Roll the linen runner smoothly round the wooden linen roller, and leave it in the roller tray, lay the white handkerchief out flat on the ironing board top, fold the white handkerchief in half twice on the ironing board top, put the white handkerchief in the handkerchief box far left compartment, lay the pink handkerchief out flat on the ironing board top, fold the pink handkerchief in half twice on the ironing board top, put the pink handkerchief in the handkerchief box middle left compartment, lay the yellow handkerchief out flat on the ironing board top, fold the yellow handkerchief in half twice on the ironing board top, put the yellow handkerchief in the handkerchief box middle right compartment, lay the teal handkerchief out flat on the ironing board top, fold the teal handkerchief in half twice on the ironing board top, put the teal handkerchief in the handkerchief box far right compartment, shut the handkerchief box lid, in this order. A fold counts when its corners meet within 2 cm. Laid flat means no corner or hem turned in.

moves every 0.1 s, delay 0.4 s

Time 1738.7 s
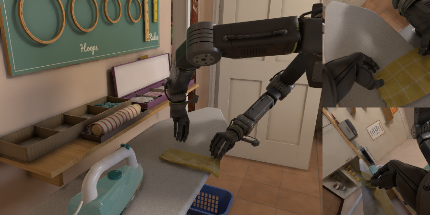C517 R548613470444570456465432435000t513538605i519546606m503541605r489541602l477543592e630570551 L517605494484585449463447424028t512481604i518440605m503441606r489440602l477438592e527514440

R503500497i501502501m499500500l500503500
Rt500502501
hold
Rm500499500
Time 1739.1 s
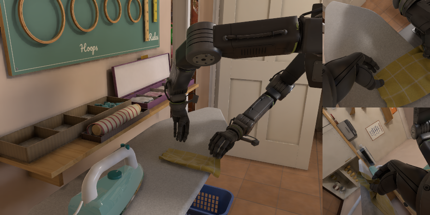C517 R547612469444570456465432436015t513525604i517552604m504554605r489552602l477552592e629570551 L517605494484585449463447424028t512481604i518440605m503441606r489440602l477438592e527514440

R501500500
hold
hold
R500498500497500500500
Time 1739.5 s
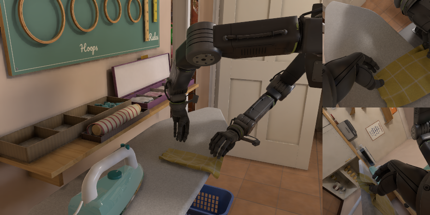C517 R548612468444570456465432436017t512525605i518554605m503554605r489554602l477555592e630570551 L517605494484585449463447424028t512481604i518440605m503441606r489440602l477438592e527514440

R499496500493499500500
R499494501490499499500
R499493501489499499500
R500493502488499499500
R500493501488499499500
hold
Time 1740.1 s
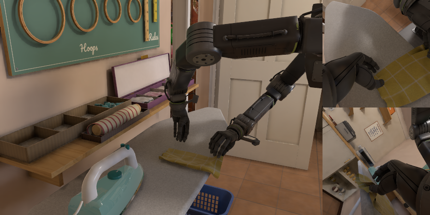C517 R548611468445569453465430438016t513525605i518554605m503553605r489554602l477555592e630570551 L517605494484585449463447424028t512481604i518440605m503441606r489440602l477438592e527514440

R500498500
hold
hold
hold
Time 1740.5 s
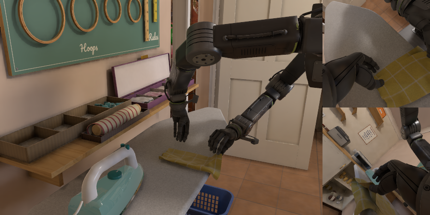C517 R547608468446563444465423447016t513525605i518554605m503553605r489554602l477555592e629570551 L517605494484585449463447424028t512481604i518440605m503441606r489440602l477438592e527514440

hold
hold
hold
hold
